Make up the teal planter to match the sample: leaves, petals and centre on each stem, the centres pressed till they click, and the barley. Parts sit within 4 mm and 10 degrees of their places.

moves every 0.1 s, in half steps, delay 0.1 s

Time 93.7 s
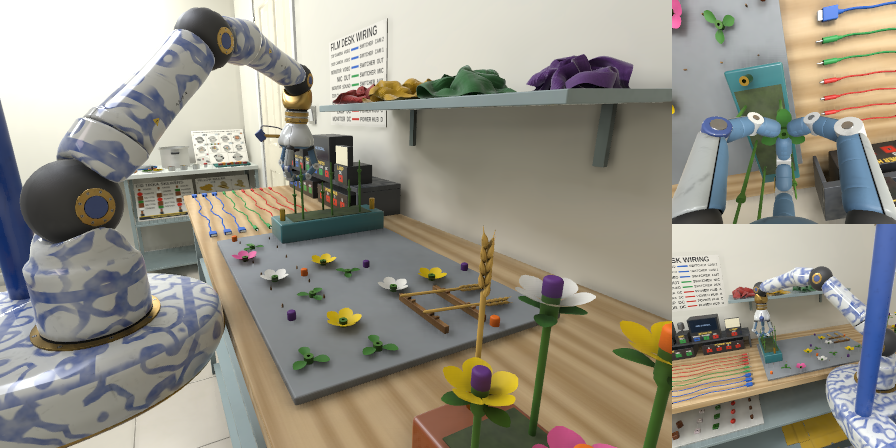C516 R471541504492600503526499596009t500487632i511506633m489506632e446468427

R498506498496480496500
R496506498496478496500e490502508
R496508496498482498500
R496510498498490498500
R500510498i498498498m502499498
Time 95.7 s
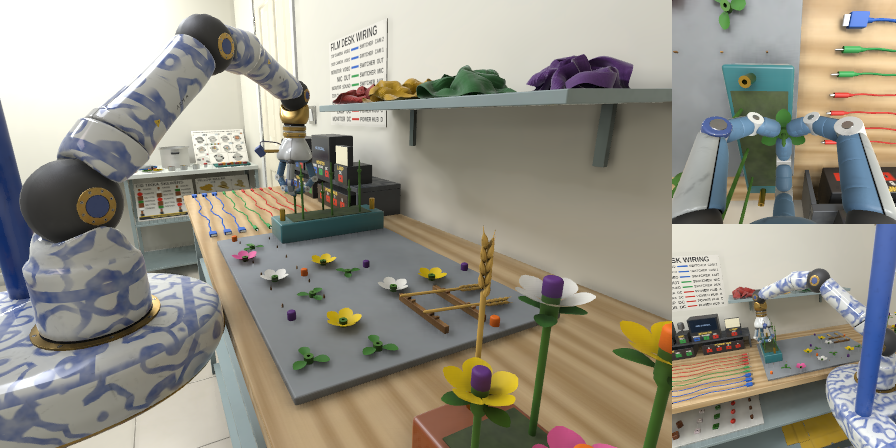C516 R471550503495600499511501599010t500487632i511506632m489506631e445470430

Ri501501500m499501500
Rt500498500i502501500m498501500
Rt500497500i502501500m498501500
Rt500495500i505503500m496502500
Rt500495500i505503500m496503501
hold
Rm498502501
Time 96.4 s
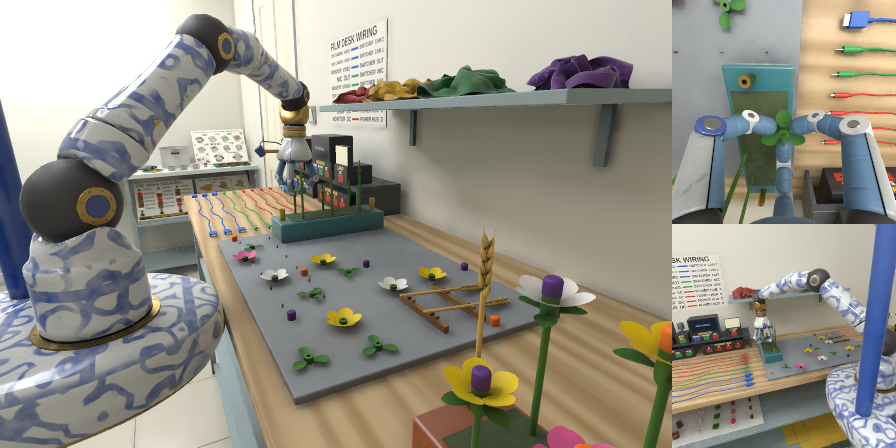C516 R471550503495600499511501599022t500481632i516509632m484509632e445470430

Ri501501500
R500486500
R500468498m499500500
R488456480502492500500
R471454458502482500500
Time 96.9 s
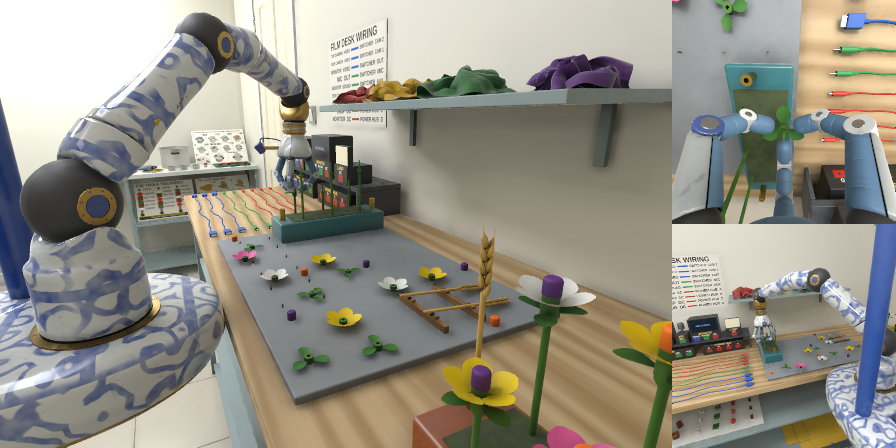C516 R470544502495600500508501600025t500480632i518510632m483510632e444467427

R459472443502474498500
R453498433500468498500
R453516433500464498500
R457524437500464498500
R461532442500464498500
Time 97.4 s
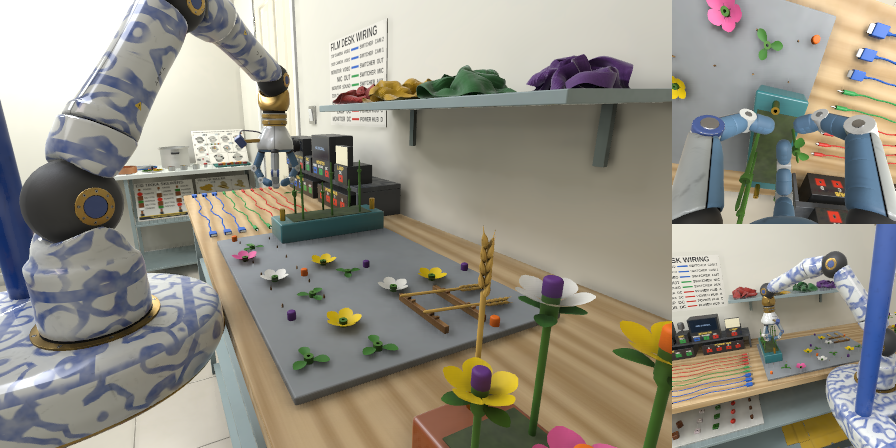C516 R459543487497600501482499598025t500480632i518510632m482510632e437453412

R463540446500466500500
R465552450498466500500
R469562456500466498500
R478566468500472498500
R488562480500480498500
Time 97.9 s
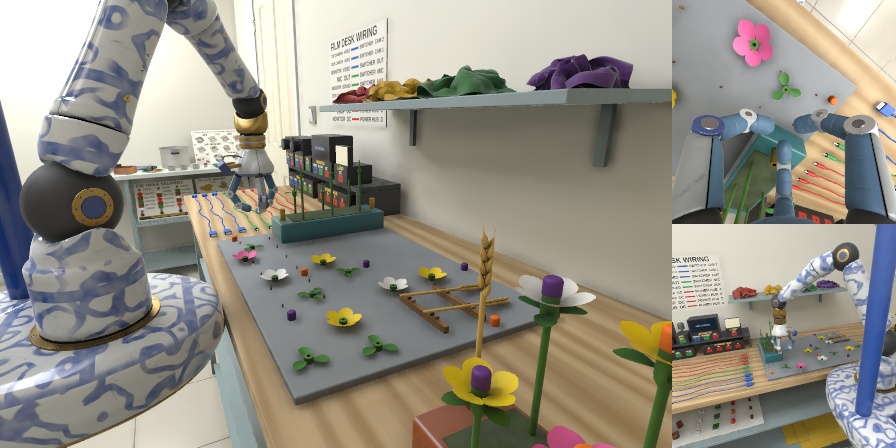C516 R450559473499600500449499586025t500480632i518510632m482510632e435451407

R494552490500486500500
R496542496
R500526498500498500500
R500516498
R500508500
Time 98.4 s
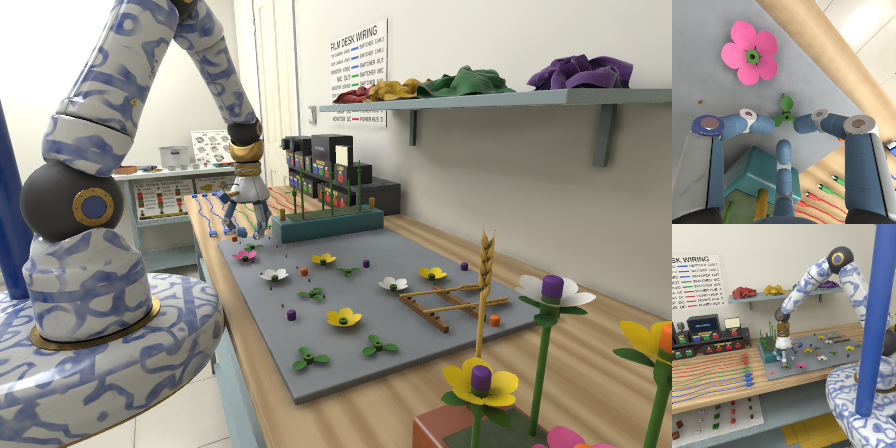C516 R449569471499600500443500582025t500480632i518510632m482510632e437453411

R500504500
hold
R500500500
hold
hold
R496510500t500501500i499499500m501500500
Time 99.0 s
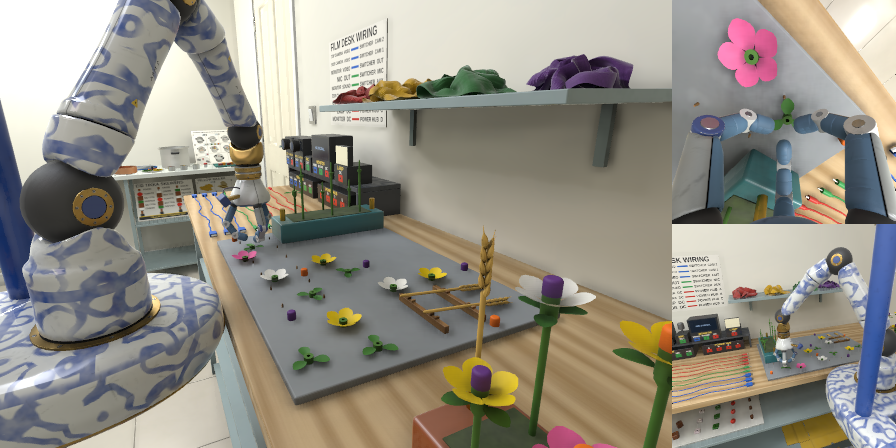C516 R449570471499600500443499582025t500480632i518510632m482510632e437454412

R492522500i498499499m502499499
R494524500t500502499i496498498m503498498
R498520500500502498500t500500501i499500500m500499500
R500512500t500502499i497499499m502499499
R500506500t500501501i500500502m500500502
